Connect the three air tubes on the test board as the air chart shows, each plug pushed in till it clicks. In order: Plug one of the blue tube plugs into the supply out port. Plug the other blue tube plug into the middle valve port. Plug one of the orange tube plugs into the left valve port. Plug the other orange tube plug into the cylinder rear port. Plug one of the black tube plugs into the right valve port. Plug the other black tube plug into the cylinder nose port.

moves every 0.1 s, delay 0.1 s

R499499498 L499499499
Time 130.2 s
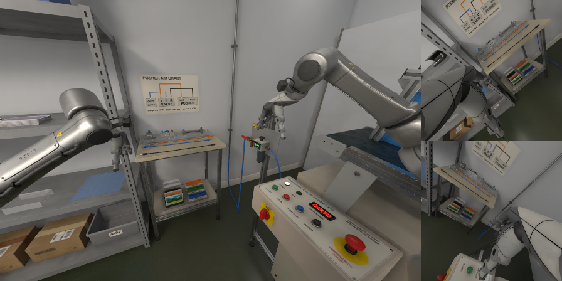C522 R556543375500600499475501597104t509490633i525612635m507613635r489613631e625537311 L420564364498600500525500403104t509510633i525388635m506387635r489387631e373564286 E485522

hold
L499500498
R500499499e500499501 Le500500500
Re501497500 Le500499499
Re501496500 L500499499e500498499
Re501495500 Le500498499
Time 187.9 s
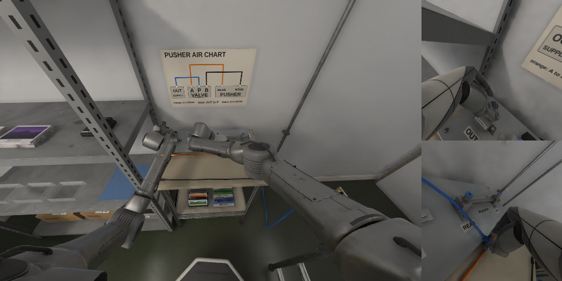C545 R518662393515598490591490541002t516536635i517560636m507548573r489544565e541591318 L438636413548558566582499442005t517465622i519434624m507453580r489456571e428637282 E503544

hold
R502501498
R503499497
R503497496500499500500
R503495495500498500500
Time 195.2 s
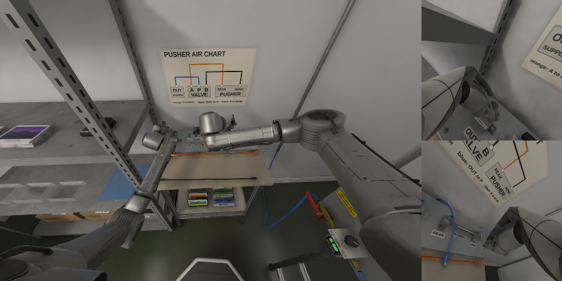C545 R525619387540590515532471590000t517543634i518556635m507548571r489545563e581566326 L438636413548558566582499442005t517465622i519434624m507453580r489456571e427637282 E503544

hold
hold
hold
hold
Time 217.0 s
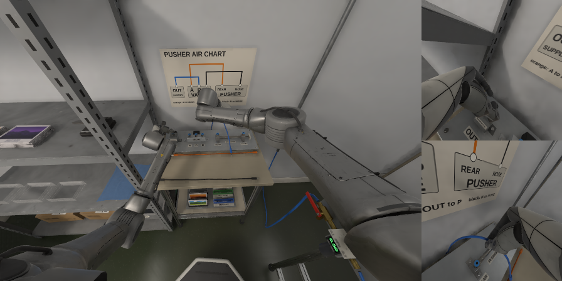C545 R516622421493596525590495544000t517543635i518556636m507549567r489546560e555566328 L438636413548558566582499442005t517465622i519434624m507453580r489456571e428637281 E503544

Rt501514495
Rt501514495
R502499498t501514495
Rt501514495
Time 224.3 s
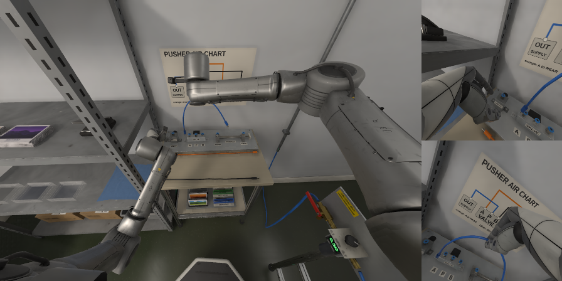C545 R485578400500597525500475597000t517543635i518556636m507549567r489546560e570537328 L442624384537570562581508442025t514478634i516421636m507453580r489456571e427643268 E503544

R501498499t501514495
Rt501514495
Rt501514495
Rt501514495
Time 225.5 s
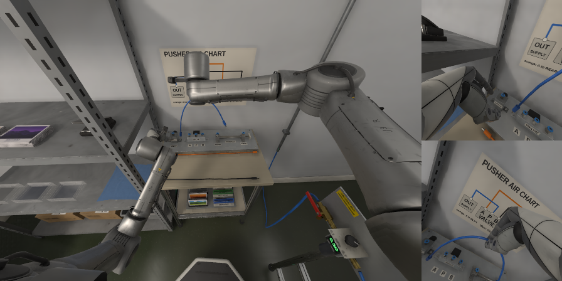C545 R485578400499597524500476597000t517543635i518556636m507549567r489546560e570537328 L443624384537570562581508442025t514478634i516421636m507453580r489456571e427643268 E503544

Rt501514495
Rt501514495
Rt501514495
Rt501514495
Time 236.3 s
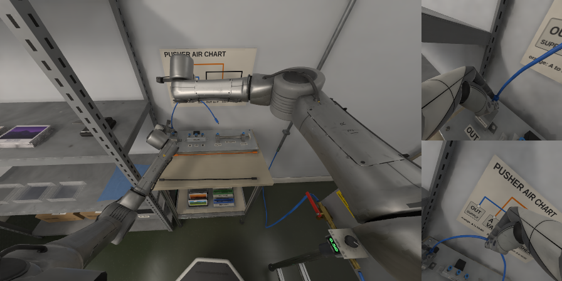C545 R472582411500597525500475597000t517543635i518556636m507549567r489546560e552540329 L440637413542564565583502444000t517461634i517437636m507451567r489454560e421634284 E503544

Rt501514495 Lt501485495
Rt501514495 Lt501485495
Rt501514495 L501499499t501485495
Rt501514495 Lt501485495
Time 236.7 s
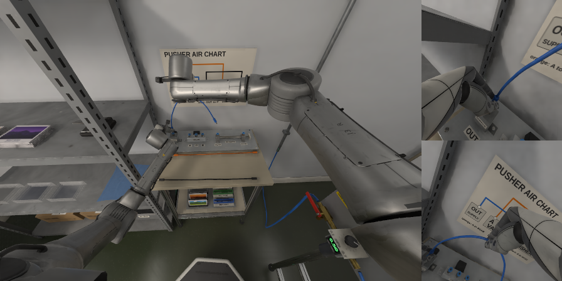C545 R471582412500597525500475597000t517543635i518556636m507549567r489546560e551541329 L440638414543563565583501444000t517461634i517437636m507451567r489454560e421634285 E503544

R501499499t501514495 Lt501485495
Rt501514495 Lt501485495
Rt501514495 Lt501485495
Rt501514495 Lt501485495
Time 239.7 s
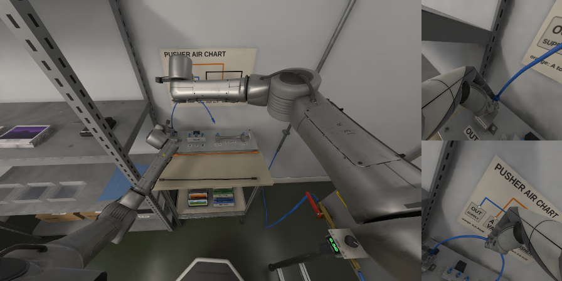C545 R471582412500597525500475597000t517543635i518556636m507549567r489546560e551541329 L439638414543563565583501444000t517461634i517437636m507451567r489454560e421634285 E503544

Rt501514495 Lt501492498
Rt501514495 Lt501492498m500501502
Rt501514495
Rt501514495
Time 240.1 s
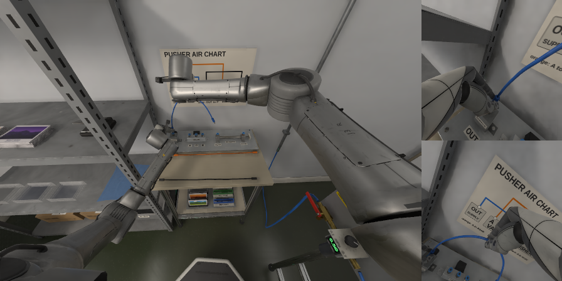C545 R471582412500597525500475597000t517543635i518556636m507549567r489546560e551541329 L439638414543563565583501444000t517461635i517437636m507452569r489454562e421634285 E503544

Rt501514495
Rt501514495
Rt501514495
Rt501514495
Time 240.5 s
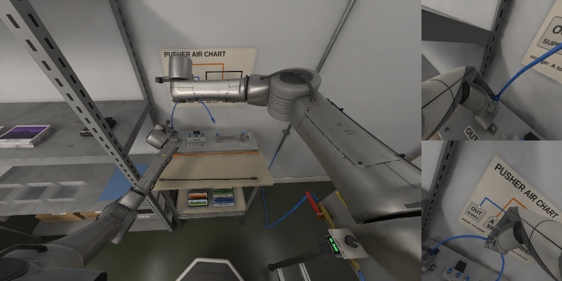C545 R471582412500597525500475597000t517543635i518556636m507549567r489546560e551541329 L439638414543563565583501444000t517461635i517437636m507452570r489454562e421634285 E503544

Rt501514495
Rt501514495
Rt501514495
Rt501514495
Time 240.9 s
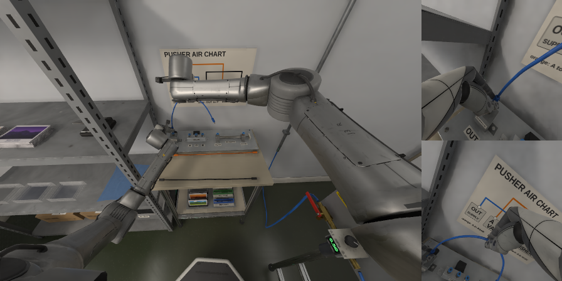C545 R471582412500597525500475597000t517543635i518556636m507549567r489546560e551541329 L439638414543563565583501444000t517461635i517437636m507452570r489454562e421634285 E503544

Rt501514495
Rt501514495
Rt501514495
Rt501514495
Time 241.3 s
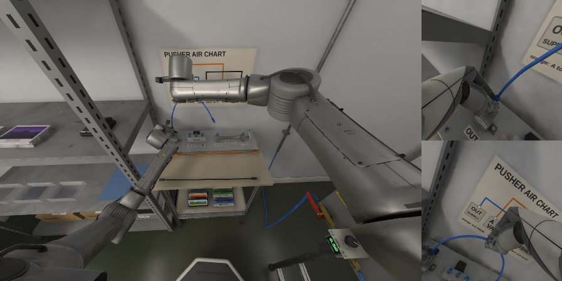C545 R471582412500597525500475597000t517543635i518556636m507549567r489546560e551541329 L439638414543563565583501444000t517461635i517437636m507452570r489454562e421634285 E503544

Rt501514495
Rt501514495
Rt501514495
Rt501514495
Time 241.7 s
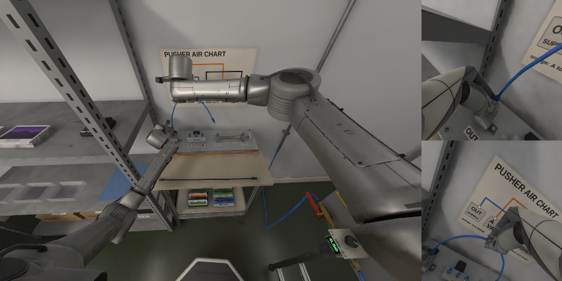C545 R471582412500597525500475597000t517543635i518556636m507549567r489546560e551541329 L439638414543563565583501444000t517460635i517437636m507452570r489454562e421634285 E503544

Rt501514495
Rt501514495
Rt501514495
Rt501514495 Lt500497499i501503499r500501501
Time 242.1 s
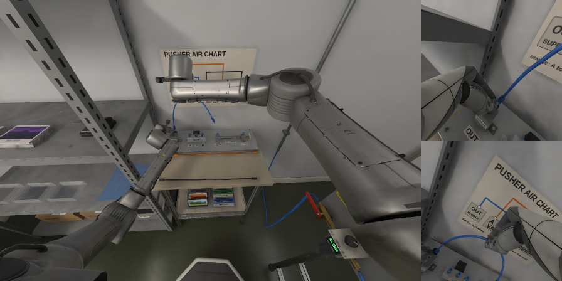C545 R471582412500597525500475597000t517543635i518556636m507549567r489546560e551541329 L439638414543563565583501444000t518456633i518442634m507452570r489454562e421634285 E503544

Rt501514495 Lt499504501i499496501m500500503r500502503
Rt501514495 Lt500501501i500499501m500501510r500503509
Rt501514495 Lt500499501i499501501
Rt501514495 Lt500497501i500503501
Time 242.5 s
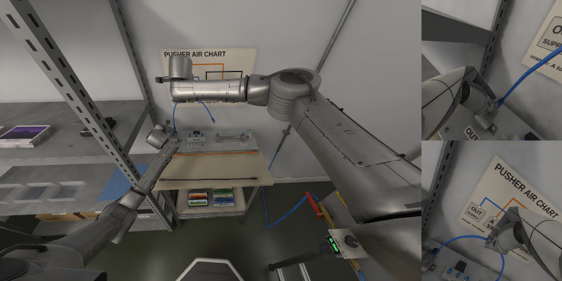C545 R471582412500597525500475597000t517543635i518556636m507549567r489546560e551541329 L439638414543563565583501444000t517457634i518439635m507453574r489456566e421634285 E503544

Rt501514495 Lt500497500i500504500
Rt501514495 Lt500497499
Rt501514495 Lt501491497i502509497m500499499r500499499
Rt501514495 L501498498500500501500t500494498i501506498
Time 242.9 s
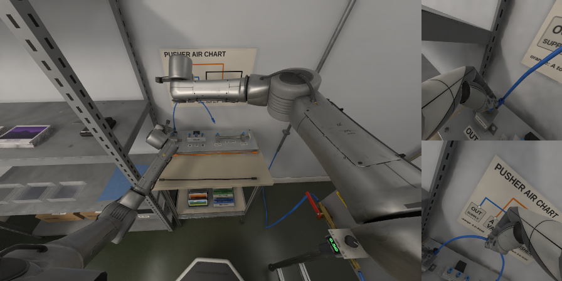C545 R471582412500597525500475597000t517543635i518556636m507549567r489546560e551541329 L439638414543563565583501444000t518455635i518442636m507453580r489457571e421634285 E503544

R502498499t501514495 Lt499505500i500495500
R502498500t501514495 L502497499500500502500t497516500i498483501m500500501r500500501
R501498502t501514495 L502496499500500503500t497516500i498483500
R501498502t501514495 L503496499500500504500t498514500
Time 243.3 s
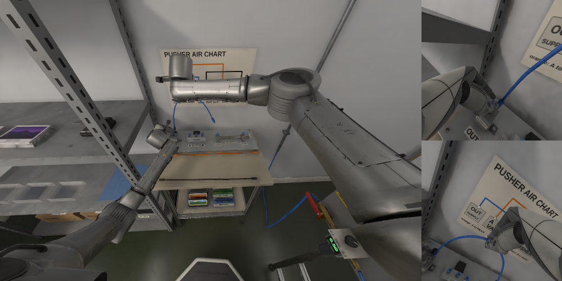C545 R471582412499597525500475597000t517543635i518556636m507549567r489546560e551541329 L440637414541564565583503444005t516464635i517433636m507453580r489456571e421634285 E503544

R502498502t501514495 L503496499500500504500
R502497502t501514495 L503496499500500504500
R502497503t501514495 L502496499500500505500
R502497503t501514495 L502496499500500505500
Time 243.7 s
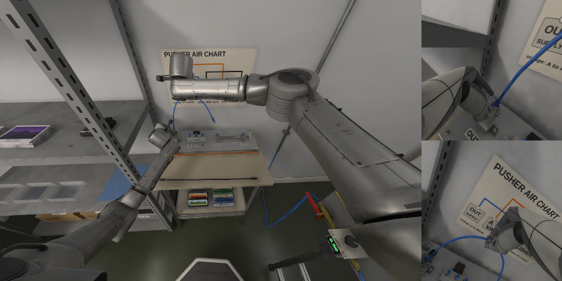C545 R471581414500597525500475597000t517543635i518556636m507549567r489546560e550541329 L440636414537567564583507444018t515473634i516425636m507453580r489456571e421633286 E503544

R502498502t501514495 L503496499500500504500
R501498502t501514495 L503496499500500504500
R501497502t501514495 L503496499500500504500
R502497501t501514495 L502497499500500503500
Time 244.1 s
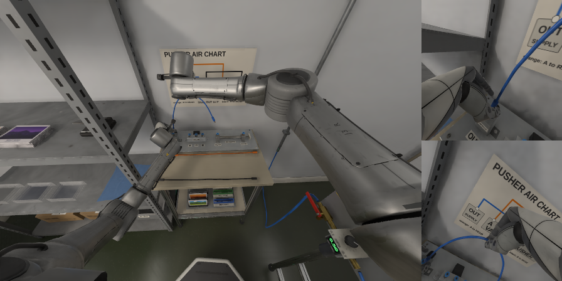C545 R471581416500597525500475597000t517543635i518556636m507549567r489546560e549541328 L441635414533569564582513444019t515474634i516425636m507453580r489456571e421633287 E503544

Rt501514495 L502497499500500502500
R502498500t501514495
Rt501514495 L502498499501500501500
Rt501514495 L501498499
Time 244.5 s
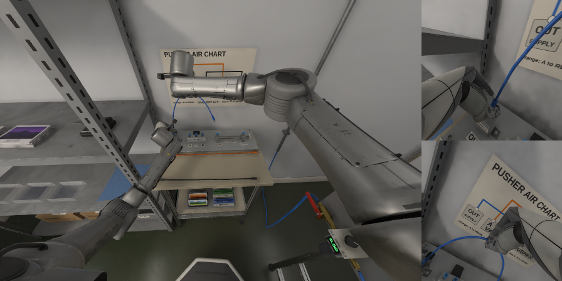C545 R471581416500597525500475597000t517543635i518556636m507549567r489546560e548541328 L441635414531570564582515445019t515474634i516425636m507453580r489456571e422633287 E503544

Rt501514495 L500498499500500500500
Rt501514495 L500498499
R502499498t501514495
Rt501514495
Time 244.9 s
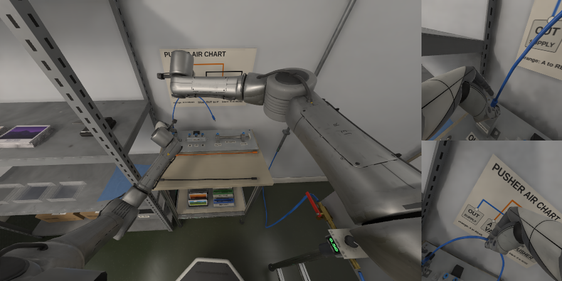C545 R471581417500597525500475597000t517543635i518556636m507549567r489546560e548541328 L441634414531570565582515445019t515474634i516425636m507453580r489456571e422633287 E503544

Rt501514495
Rt501514495
Rt501514495
Rt501514495
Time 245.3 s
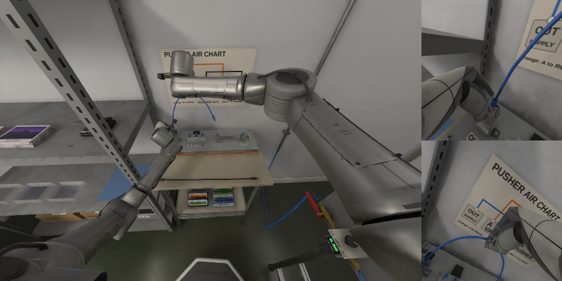C545 R472581417500597525500475597000t517543635i518556636m507549567r489546560e548541328 L441634414531570565582515445019t515474634i516425636m507453580r489456571e422633287 E503544

Rt501514495
Rt501514495
Rt501514495
Rt501514495
Rt501514495
Rt501514495
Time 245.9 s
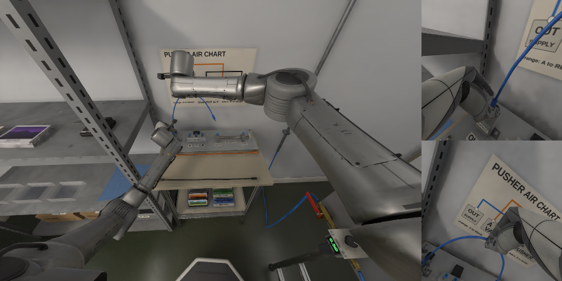C545 R472581417500597525500475597000t517543635i518556636m507549567r489546560e548541328 L441634414531570565582515445019t515474634i516425636m507453580r489456571e422633287 E503544

Rt501514495
Rt501514495
Rt501514495
Rt501514495
Rt501514495
Rt501514495 L501499499t500498500i500502500
Rt501514495 Lt501493499i501507499m500500499r500500499
R501499498t501514495 L501500499t500498500i500502500m499500500r500501500
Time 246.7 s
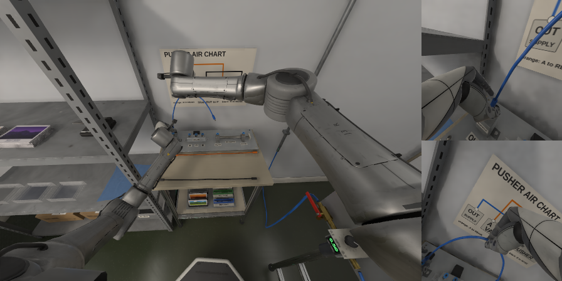C545 R472581417500597525500475597000t517543635i518556636m507549567r489546560e548541328 L441635414531570565582515445017t515473634i516426636m507453580r489456571e422633287 E503544

Rt501514495 L501500499499500501500t500497499i500504499
R501500499t501514495 L501500499t500501500i500499500m500500501r500500501
R501501499t501514495 L501500499499500501500
Rt501514495 L501501499
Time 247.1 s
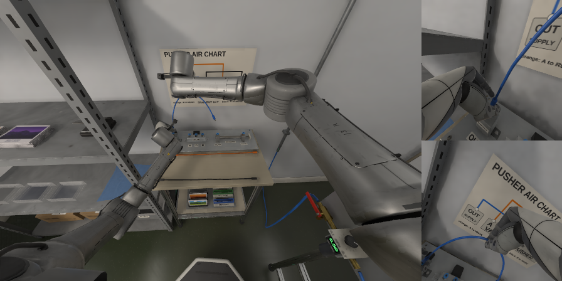C545 R471581417500597525500475597000t517543635i518556636m507549567r489546560e548541328 L441635414530571564582515444012t515470634i517429635m507453580r489457571e422632288 E503544

R501500498t501514495 L502501499499500501500
R501500498t501514495 L502501499
R501501498t501514495 L501501499
R501501499t501514495 L501501499
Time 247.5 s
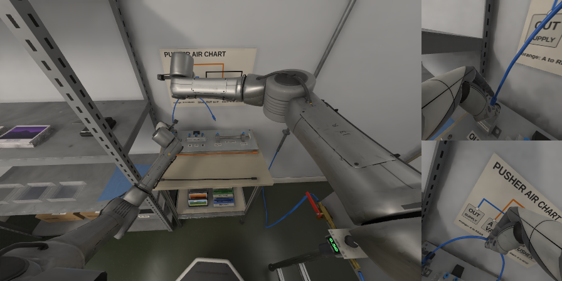C545 R471582417500597525500475597000t517543635i518556636m507549567r489546560e548541328 L442636414530572563582515444013t515470634i517429635m507453580r489456572e422632288 E503544

R501501499t501514495 L501501499
R501501498t501514495 L501501499
R501501498t501514495 L500501499
R501501498t501514495 L501501499
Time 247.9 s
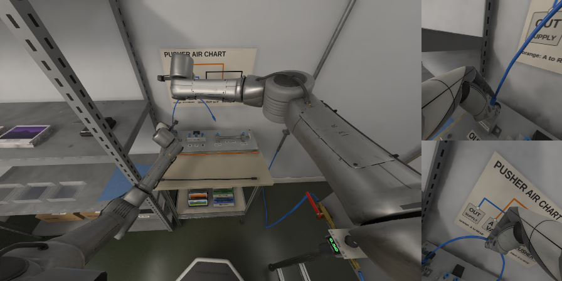C545 R471583417500597525500475597000t517543635i518556636m507549567r489546560e548542328 L442637414530572563582515444013t515470634i517429635m507453580r489456572e422632288 E503544

R501501498t501514495e495499500 L501501499
Rt501514495
R502499499t501514495 L501500499
R502500498500500500500t501514495
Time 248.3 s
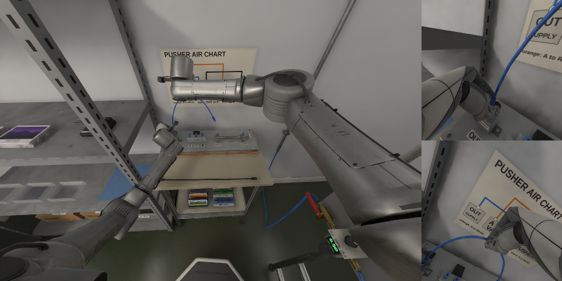C545 R471584417500597525500475597000t517543635i518556636m507549567r489546560e548542328 L442638414530572563582515444013t515470634i517429635m507453580r489456572e423633287 E503544

Rt501514495
Rt501514495
Rt501514495
Rt501514495
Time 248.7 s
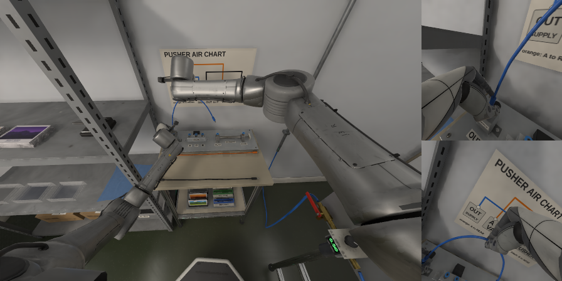C545 R471584417500597525500475597000t517543635i518556636m507549567r489546560e548542328 L442638415530572563582515444013t515470634i517429635m507453580r489456572e423633287 E503544

Rt501514495 L500498498
Rt501514495 L500498498500500499500t500496499i500504499m500500499r500500499
Rt501514495 L500498498500500498500t500500501i499500500m499500500
Rt501514495 L499497498500500497500t500499500i500501500
Rt501514495 L499496498t500494499i500506499m500500498r500500499
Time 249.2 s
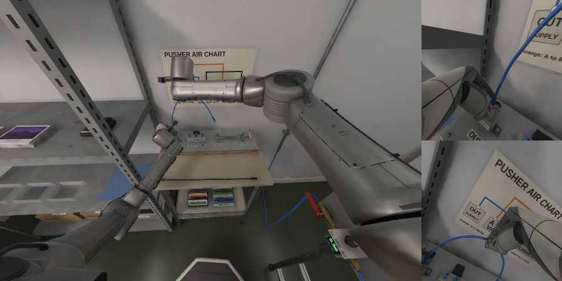C545 R471584417500597525500475597000t517543635i518556636m507549567r489546560e548542328 L441638414531571563582513444011t515469634i517430635m506453580r489456571e422633287 E503544

Rt501514495 L499497498500499498500t500499500i500499500m501500500r500500501
Rt501514495 L500498498t500496499i500503499m500500499r500500499
Rt501514495 L501498498500500499500t499503501i499497501m500500501r500500501
Rt501514495
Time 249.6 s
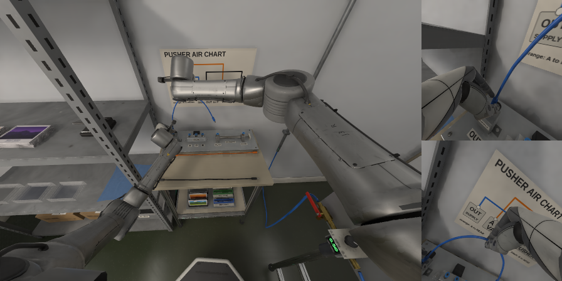C545 R471584417500597525500475597000t517543635i518556636m507549567r489546560e548542328 L441638414532571563583511445007t516466634i517432635m507453579r489456571e422633287 E503544

Rt501514495 Lm500500501
Rt501514495
Rt501514495 Lt501496500i501504500
Rt501514495 Lt501494500i501506500
Rt501514495 Lt501494500
Rt501514495 Lt501495500i500506500
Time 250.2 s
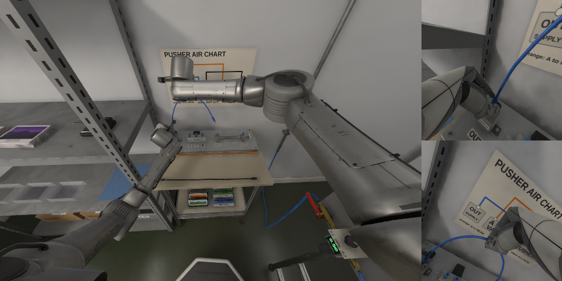C545 R471584417500597525500475597000t517543635i518556636m507549567r489546560e548542328 L441637414533570563583511445006t516465634i517433636m507453580r489456571e422633287 E503544

Rt501514495 Lt501495500i500506500
Rt501514495 Lt500498499i500503499
Rt501514495 Lt500493497i501506497m500500499r500500498
Rt501514495 Lt501489496i502510496m500500496r500500497
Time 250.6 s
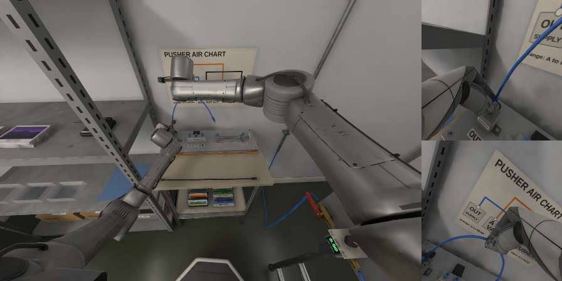C545 R471584417500597525500475597000t517543635i518556636m507549567r489546560e548542328 L441637414533570563583511445002t516463635i517437636m507453580r489456571e422633287 E503544

Rt501514495 Lt501488496i502511496r500500497
Rt501514495 Lt501489496m500500497r500500497
Rt501514495 Lt501489497m500500497r500500497
Rt501514495 Lt501489497m500500497r500500497
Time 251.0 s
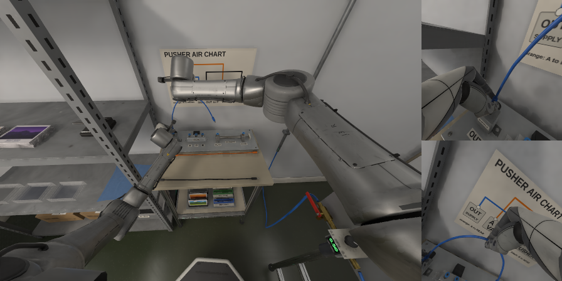C545 R471584417500597525500475597000t517543635i518556636m507549567r489546560e548542328 L441637414533570563583511445000t517461634i517437635m507453576r489456568e422633287 E503544

Rt501514495 Lt501489497m500500497r500500497
Rt501514495 Lt501489497m500500497r500499497
Rt501514495 Lt501489496m500500497r500499497
Rt501514495 Lt501489496m500500497r500499497
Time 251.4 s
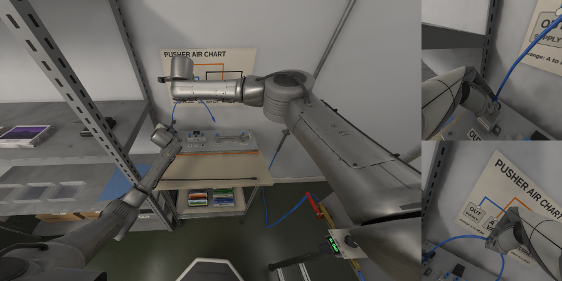C545 R471584417500597525500475597000t517543635i518556636m507549567r489546560e548542328 L441637414533570563583511445000t517461634i517437635m507452573r489456564e422633287 E503544

Rt501514495 Lt501489496m500500497r500499498
Rt501514495 Lt501489497m500500497
R500498499t501514495 L500499499501500498500t501489497m500499498r500498499e497499502
Rt501514495 L499499498501500496500t501489497
